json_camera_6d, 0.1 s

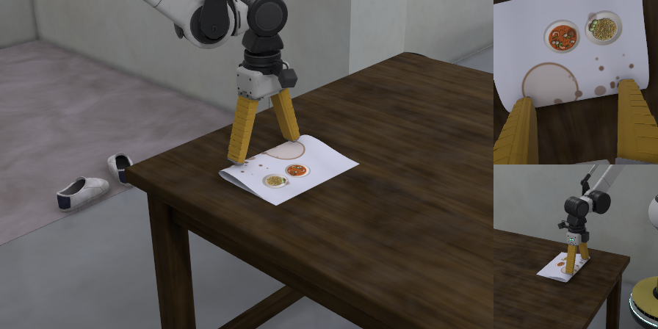R 33 -24 1335, 3 89 45, -74 32 -59, 110. Camera 603, -3 -89 -45
{"arm": {"position": [0.033, -0.024, 1.335], "rotation": [0.670, 0.317, -0.671, -0.742, 0.325, -0.587], "gripper": 0.110}}

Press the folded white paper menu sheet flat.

{"arm": {"position": [0.033, -0.013, 1.341], "rotation": [0.672, 0.315, -0.670, -0.740, 0.327, -0.589], "gripper": 0.110}}
